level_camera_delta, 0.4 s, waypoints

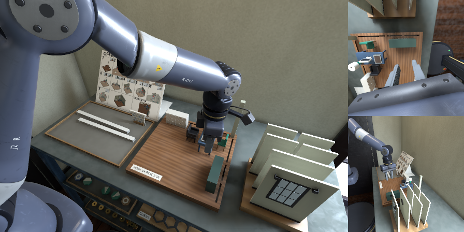R 111 436 380, 0 100 1, -14 1 -99, 34. Base. Camera 660, 1 65 76, 100 -1 0

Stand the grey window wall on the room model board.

R507496467499533500500 B500500500
